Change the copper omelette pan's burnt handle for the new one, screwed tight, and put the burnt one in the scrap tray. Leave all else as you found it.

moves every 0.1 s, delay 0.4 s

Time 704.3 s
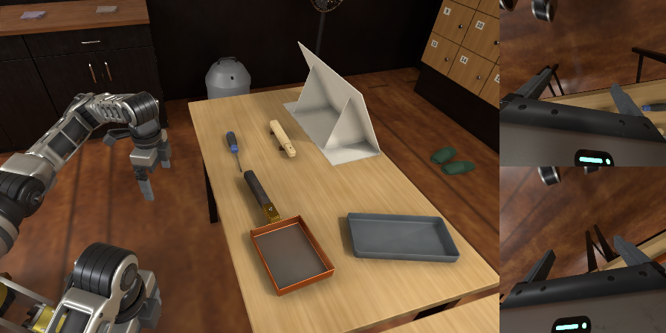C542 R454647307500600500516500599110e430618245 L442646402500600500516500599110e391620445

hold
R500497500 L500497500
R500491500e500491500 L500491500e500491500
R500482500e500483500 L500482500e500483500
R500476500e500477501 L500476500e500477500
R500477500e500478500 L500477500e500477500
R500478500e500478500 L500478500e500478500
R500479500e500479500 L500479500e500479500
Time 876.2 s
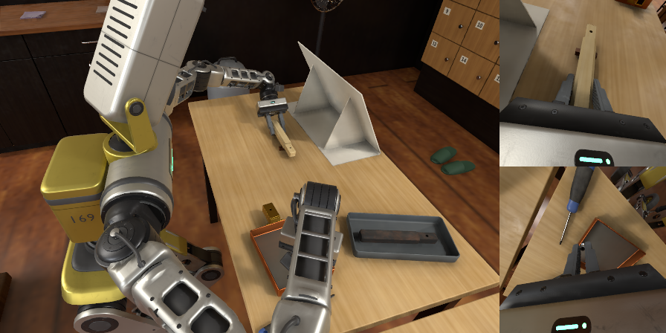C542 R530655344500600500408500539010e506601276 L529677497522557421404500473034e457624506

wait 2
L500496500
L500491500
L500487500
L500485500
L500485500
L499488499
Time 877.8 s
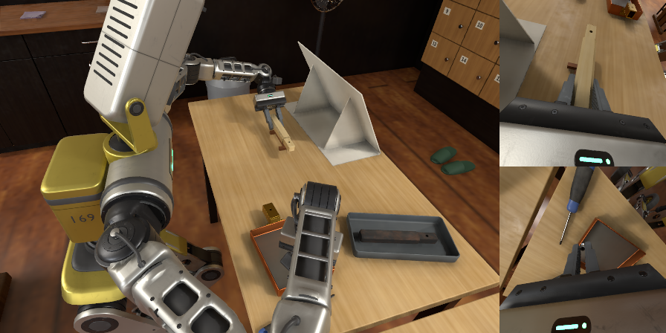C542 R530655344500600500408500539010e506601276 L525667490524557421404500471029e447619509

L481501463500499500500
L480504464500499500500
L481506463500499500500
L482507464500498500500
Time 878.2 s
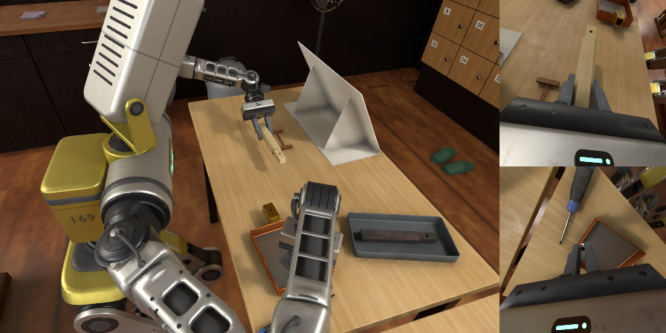C542 R530655344500600500408500539010e506601276 L515665473526557422405500468029e431615511

L483508466
L485509468499499500500
L489509473499499500500
L492509479
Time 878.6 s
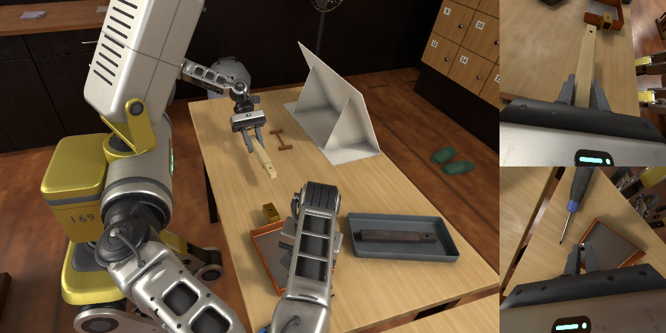C542 R530655344500600500408500539010e506601276 L507667456528557423406501467029e424612510

L497508485500499500500
L500507489
L502505493
L502503497
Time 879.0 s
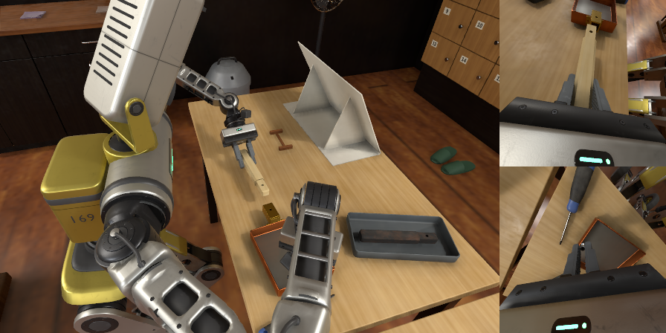C542 R530655344500600500408500539010e506601276 L500671443529557423407500464029e422612510

L502501499
hold
L500500500
hold
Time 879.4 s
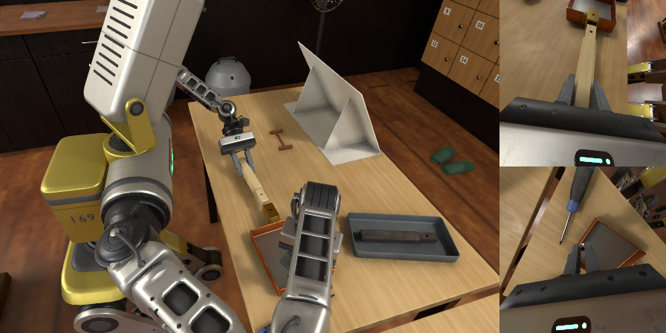C542 R530655344500600500408500539010e506601276 L500674438530557423407500464029e424613510

hold
L500499499
L500499498500501500500
L500499496
L501499496
L502500496
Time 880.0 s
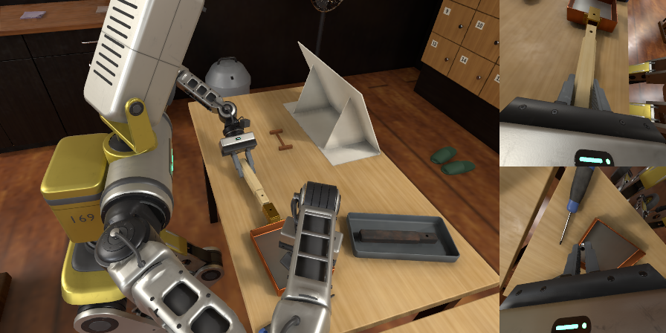C542 R530655344500600500408500539010e506601276 L500674437530557424407500464029e425614510

L502500496
L502500496
L501499496
L501499496
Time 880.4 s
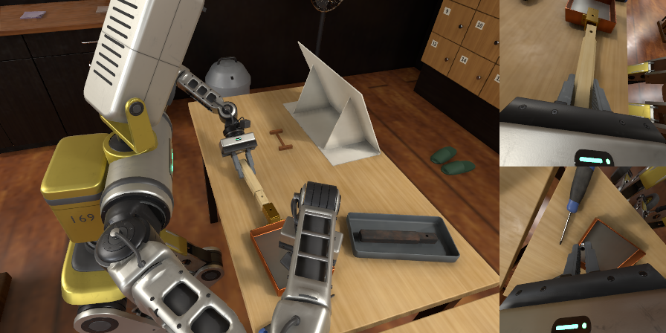C542 R530655344500600500408500539010e506601276 L500674436529557423407500464029e426614510

L502500496
L502500495
L502500495
hold
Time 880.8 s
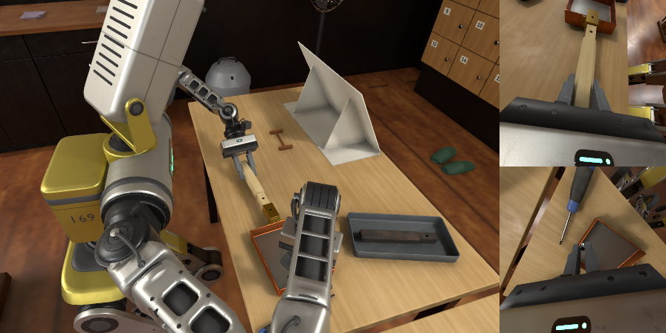C542 R530655344500600500408500539010e506601276 L501674434529557423407500464029e427615510

hold
hold
L500500499
L500500498
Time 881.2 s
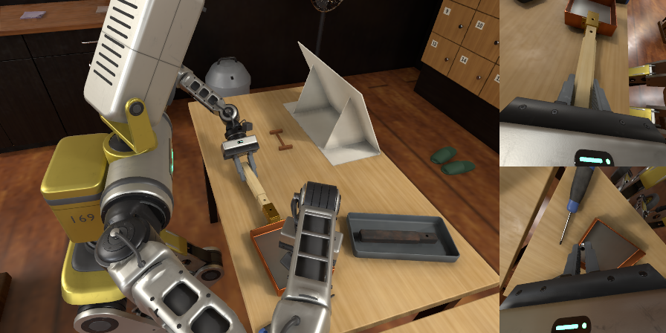C542 R530655344500600500408500539010e506601276 L502674433530557423407500464029e429616510

L501500496
L502500495
L502500494
L502499495
L502499495
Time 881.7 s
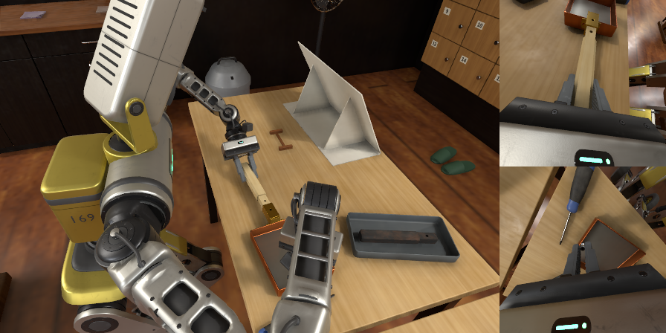C542 R530655344500600500408500539010e506601276 L502674432530557423407500464029e429616510

L502500494
L502500494
L502500495
L502500495
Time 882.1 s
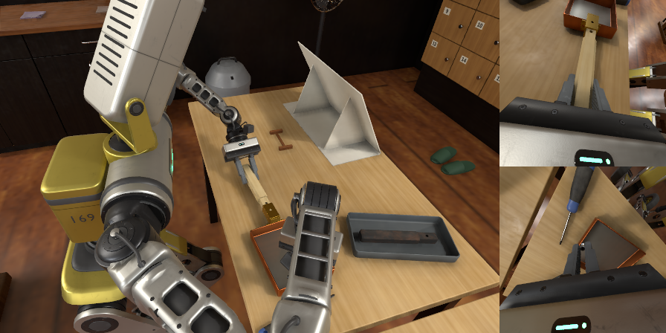C542 R530655344500600500408500539010e506601276 L503674430530557423407500464029e431617510

L502500495
L501500495
L501500495
L501500496
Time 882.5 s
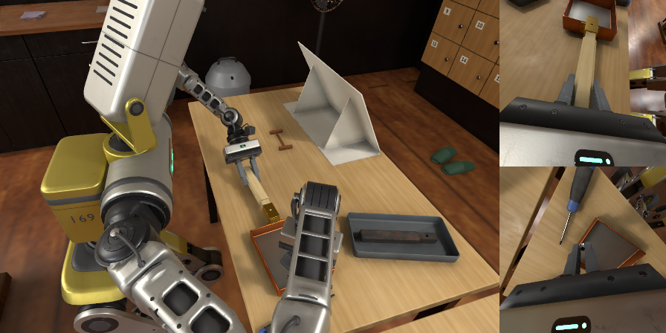C542 R530655344500600500408500539010e506601276 L504674427530557423407500464029e433618510

L501500496
L501500496
Le505498500
L500499498
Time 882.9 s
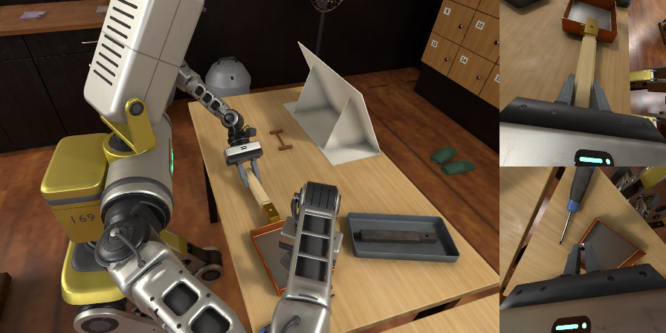C542 R530655344500600500408500539010e506601276 L505674425530557423407500464029e435619510

L500499498
L500500498
L500500498
hold
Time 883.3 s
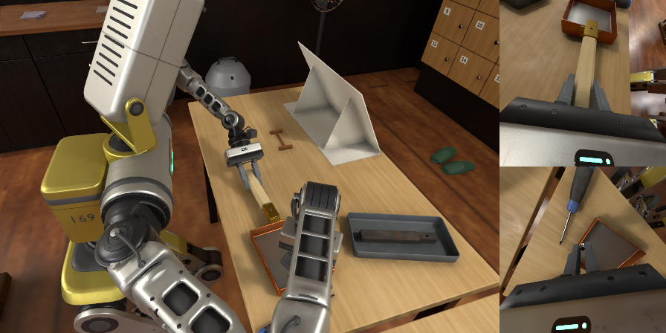C542 R530656344500600500408500539010e506601276 L505674424530557423407500464029e437619510

hold
hold
R496500513
R492500528
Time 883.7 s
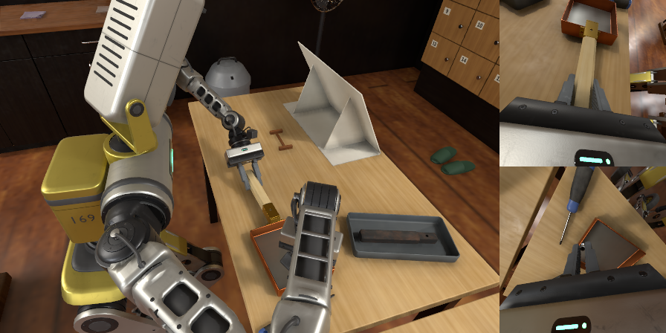C542 R530655344500600500408500539010e506601276 L505674423530557423407500464029e438619510

R489501541 L500500499
R488501548
R487501549e524492544
R487502546
R488502541
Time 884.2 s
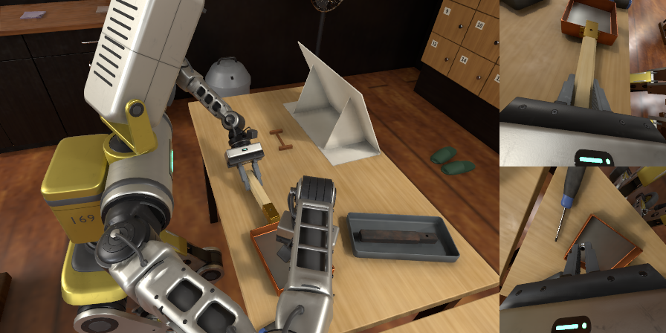C542 R528655350500600500408500539010e510600280 L505674423530557424407500464029e438619510

R489502538
R490503534
R491504531
R493504526
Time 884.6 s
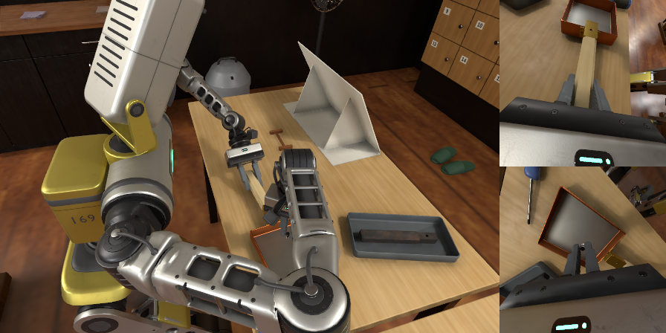C542 R523656368500600499408500539010e520597298 L505674423530557423407500464029e438619510

R494504523e503498523
R495505519
R495507516
R496509513
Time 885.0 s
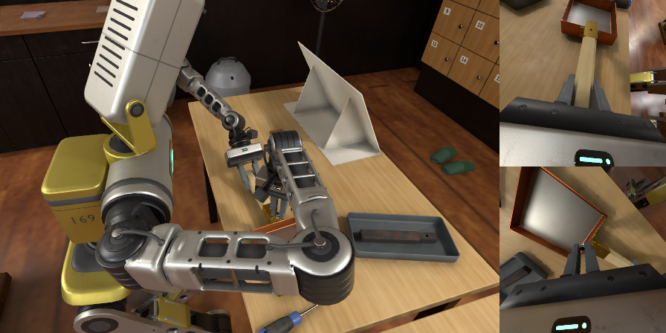C542 R518657385500600499408500539010e525597314 L505674423530557423407500464029e438619510

R497510511
R498508507
R499506504
hold
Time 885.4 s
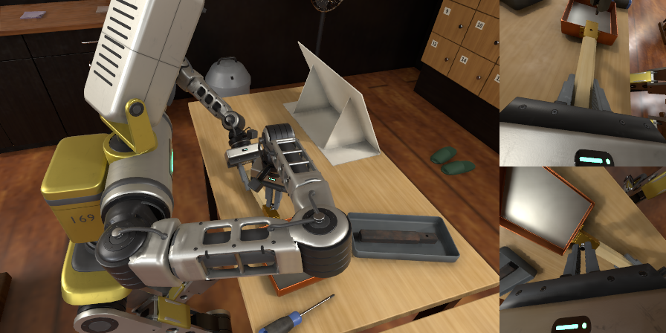C542 R516660394500600499408500539010e526598323 L505674423530557423407500464029e438619510

hold
hold
hold
R501501499
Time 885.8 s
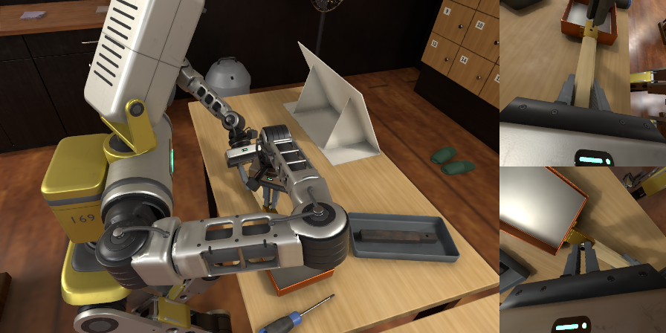C542 R515663397500600500408500539010e527600327 L505674423530557423407500464029e438619510

R502501499
R501502499
hold
R500502500
hold
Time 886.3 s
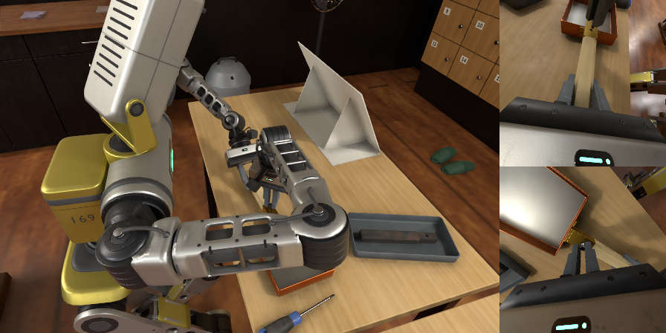C542 R515664397500600500408500539010e527600327 L505674423530557423407500464029e438619510

hold
hold
hold
hold
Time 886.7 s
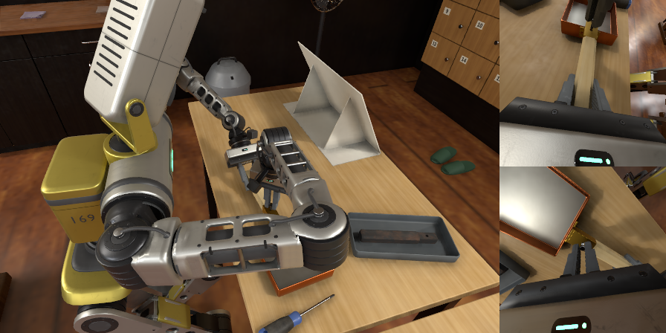C542 R516664397500600500408500539010e527600326 L505674423530557423407500464029e438619510

R499500500
R499501500
hold
R500501500
R500501500
R500502500
hold
R500501500
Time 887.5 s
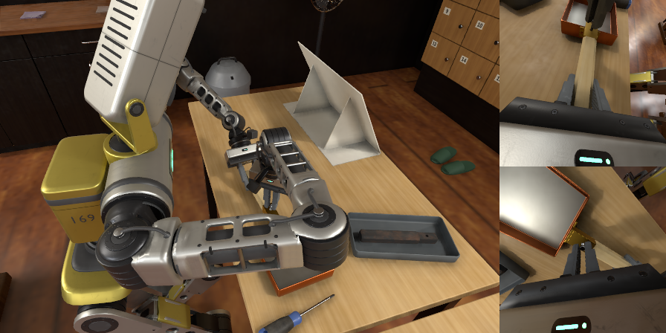C542 R515665397500600500408500539010e527600327 L505674423530557423407500464029e438619510

R500501500
hold
R500501500
R500502500
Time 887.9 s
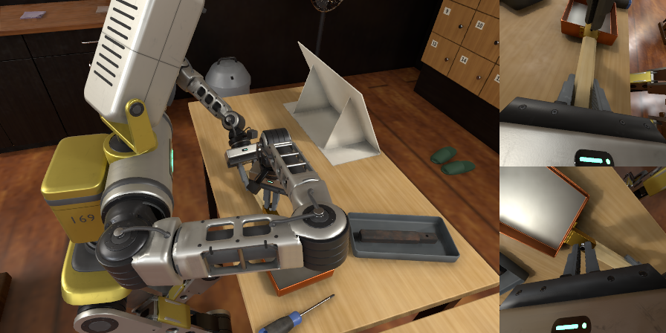C542 R515665397500600500408500539010e527601327 L505674423530557423407500464029e438619510

hold
R500501500
R500501500
hold
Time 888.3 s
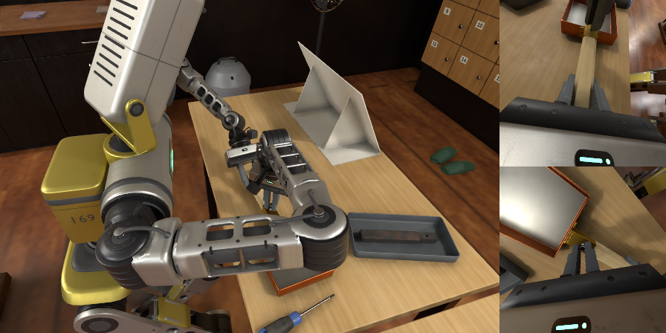C542 R515666397500600500408500539010e527601327 L505674423530557423407500464029e438619510

R500501500
R500502500
hold
R500501500
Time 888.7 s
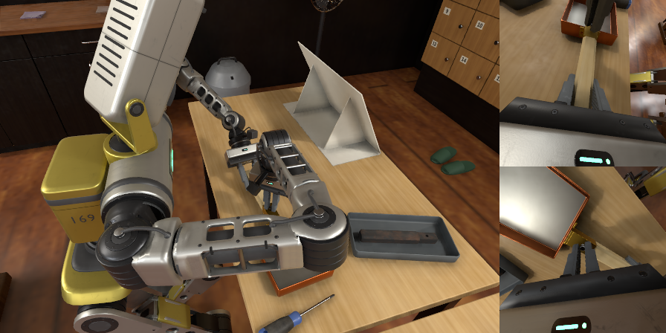C542 R515666397500600500408500539010e527601327 L505674423530557423407500464029e438619510

L500500500
hold
hold
hold
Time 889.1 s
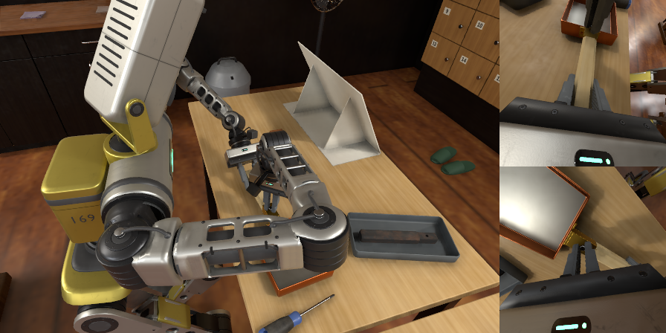C542 R515667397500600500408500539010e527602327 L505674423530557423407500464029e438619510

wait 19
R500500500500503500500
R500500500500510500500
R500500500500514500500
R500500500500515500500
R500500500500516500500
R500500500500516500500
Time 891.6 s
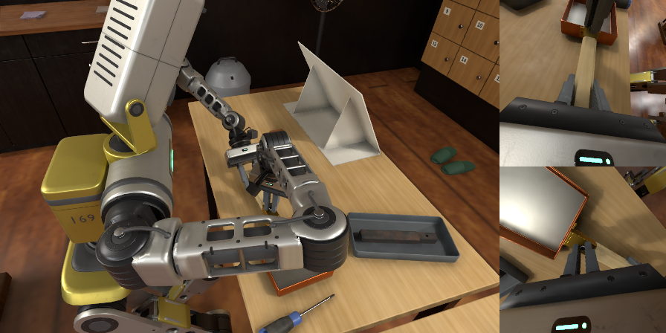C542 R515667397500600500409500542010e527602327 L505674423530557423407500464029e438619510

R500500500500515500500
R500500500500515500500
R500500500500515500500
R500500500500516500500
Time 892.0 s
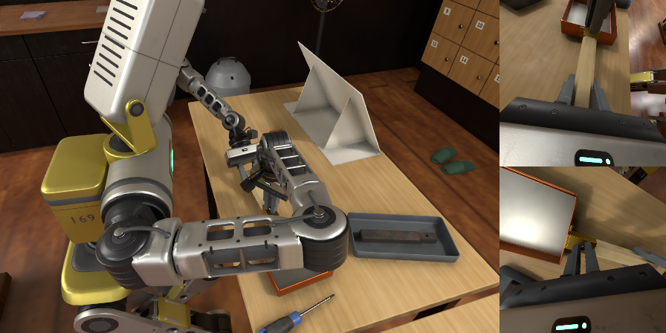C542 R515667397500600500422500562010e527601327 L505674423530557423407500464029e438619510

R500500500500516500500
R500500500500515500500
R500500500500515500500
R500500500500515500500
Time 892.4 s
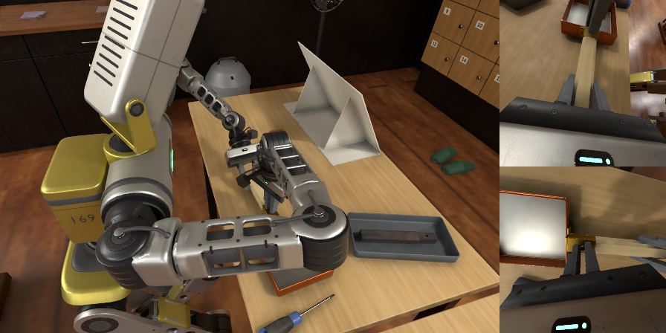C542 R515667397500600500438500578010e527601327 L505674423530557423407500464029e438619510

R500500500500515500500
R500500500500515500500
R500500500500516500500
R500500500500516499500
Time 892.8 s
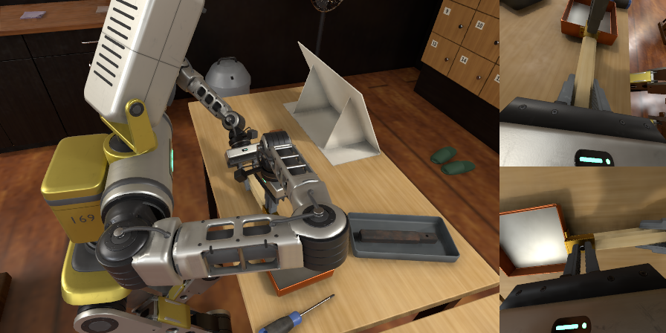C542 R515667397500600500458500591010e527601327 L505674423530557423407500464029e438619510

R500500500500512499500
R500500500500505500500
hold
hold
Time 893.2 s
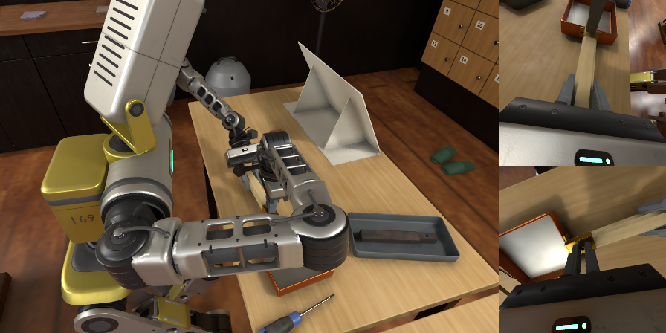C542 R515667397500600500480500598010e527601327 L505674423530557423407500464029e438619510

R500500500500509500500
R500500500500524500500
R500500500500535500500
R500500500500538500500
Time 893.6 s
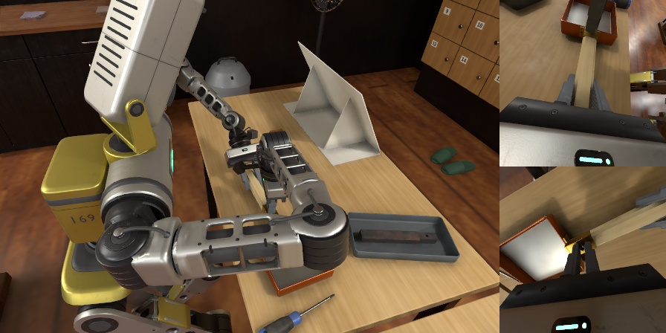C542 R515667397500600500488500599010e527600327 L505674423530557423407500464029e438619510

R500500500500539500500
R500500500500539500500
R500500500500539500500
R500500500500539499500
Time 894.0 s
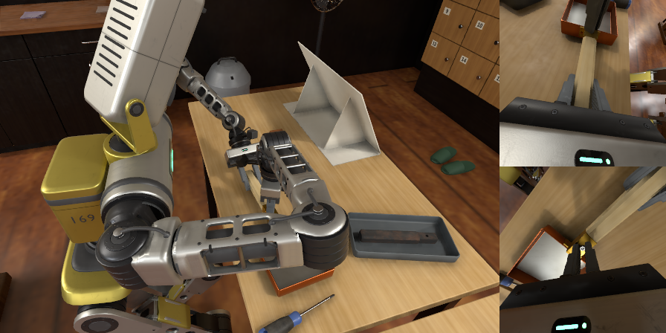C542 R515667397500600499525500597010e527600327 L505674423530557423407500464029e438619510

R500500500500539499500
R500500500500539500500
R500500500500539500500
R500500500500538500500
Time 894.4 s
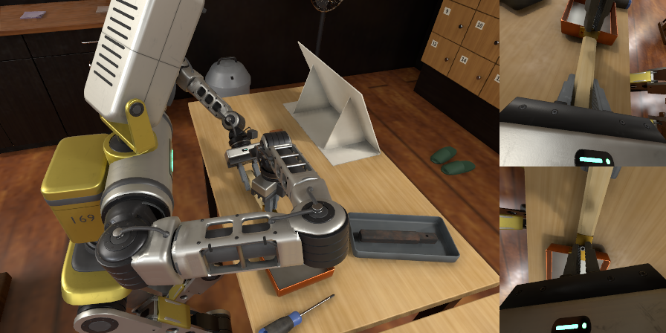C542 R515667397500600500575501567010e527599327 L505674423530557423407500464029e438619510

R500500500500538500500
R500500500500539499500
R500500500500539499500
R500500500500539500500
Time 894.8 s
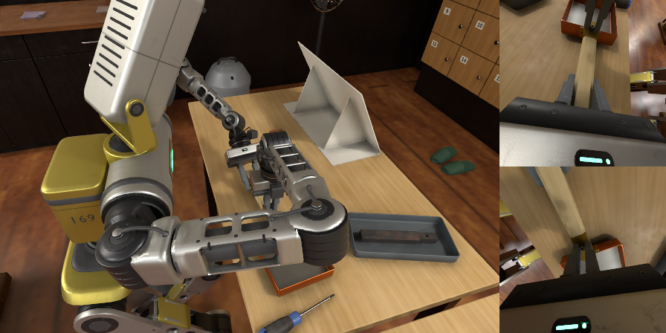C542 R515667397500600499599500515010e526598327 L505674423530557423407500464029e438619510

R500500500500539500500
R500500500500539500500
R500500500500539500500
R500500500500539500500
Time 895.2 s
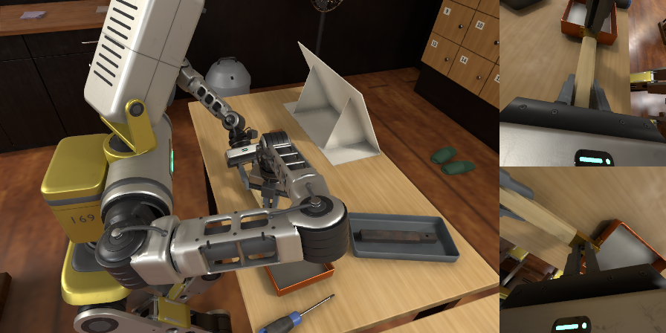C542 R515667397500600500591500458010e526597328 L505674423530557423407500464029e438619510

R500500500500538499500
R500500500500538499500
R500500500500539500500
R500500500500539500500
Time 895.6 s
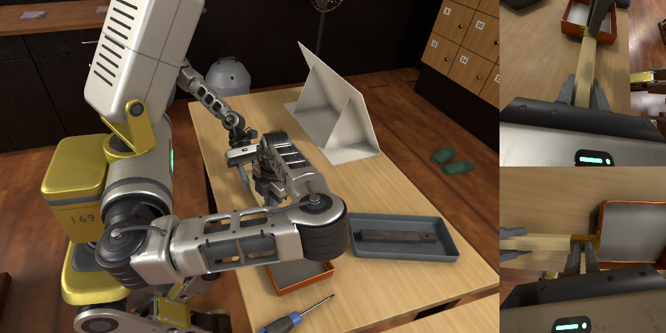C542 R515667397500600500553500415010e526596328 L505674423530557423407500464029e438619510

R500500500500539500500
R500500500500539500500
R500500500500539500500
R500500500500539500500
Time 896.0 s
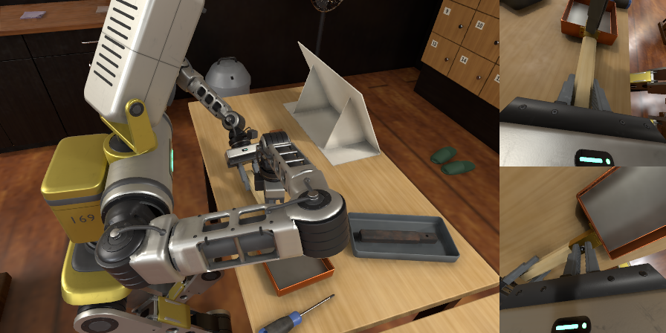C542 R515667397500600500498500400010e526594328 L505674423530557423407500464029e438619510

R500500500500539500500
R500500500500539500500
R500500500500530500500
R500500500500514500500
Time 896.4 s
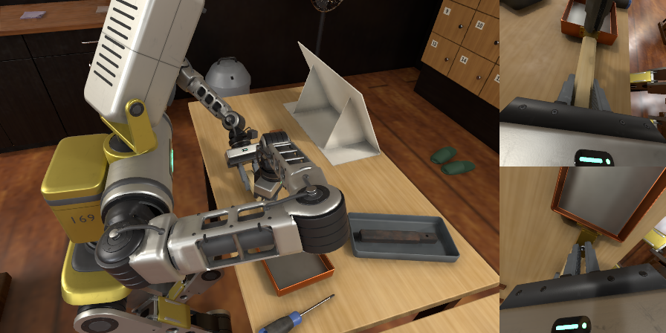C542 R515667397500600500443500418010e525592329 L505674423530557423407500464029e438619510

hold
hold
R500500500500500500508
hold
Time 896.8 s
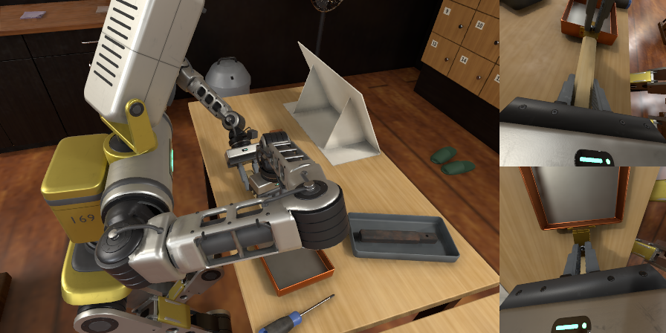C542 R515667397500600500411500454010e524590329 L505674423530557423407500464029e438619510

hold
hold
hold
hold
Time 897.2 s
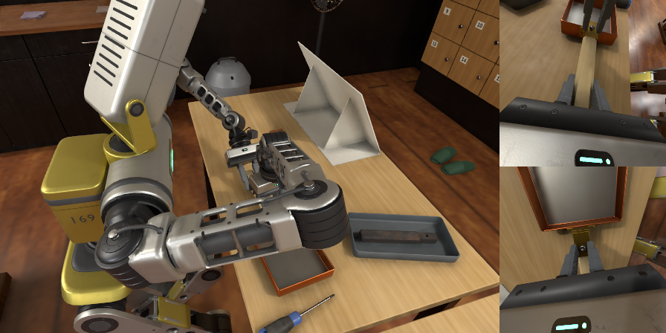C542 R515667397500600500411500455018e524590329 L505674423530557423407500464029e438619510

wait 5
R500500500500493500500
R500500500500481500500
R500500500500472500500
R500500500500469500500
R500500500500469500500
R500500500500469500500
R500500499500469500500
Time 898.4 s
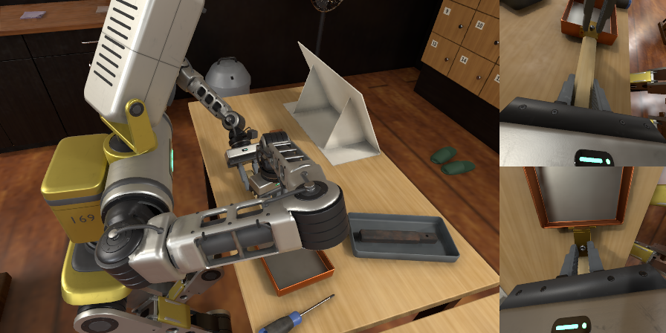C542 R515667397500600500418500443018e525591329 L505674423530557423407500464029e438619510

R500500500500469500500
R500500500500469500500
R500500500500469500500
R500500500500469500500
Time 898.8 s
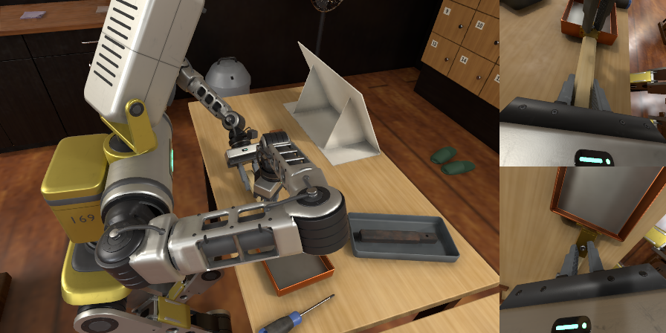C542 R515667397500600500452500412018e525593328 L505674423530557423407500464029e438619510

R500500500500469500500
R500500500500469500500
R500500500500469500500
R500500500500469500500
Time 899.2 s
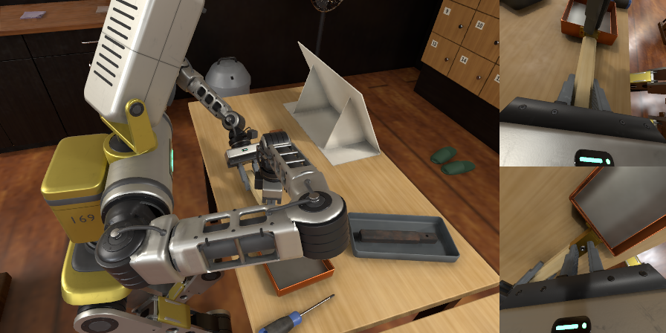C542 R515667397500600500496500400018e526595328 L505674423530557423407500464029e438619510

R500500500500469500500
R500500500500469500500
R500500500500470500500
R500500500500470500500
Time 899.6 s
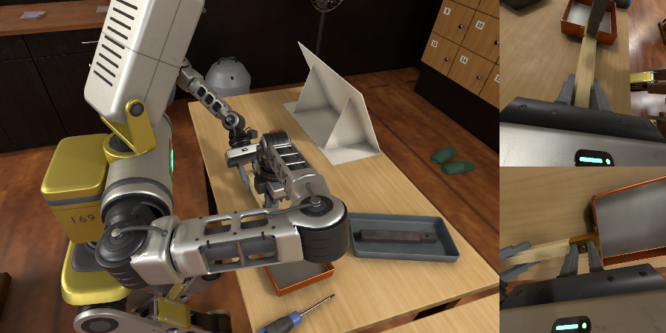C542 R515667397500600500542500409018e526597328 L505674423530557423407500464029e438619510

R500500500500469500500
R500500500500469500500
R500500500500469500500
R500500500500469500500
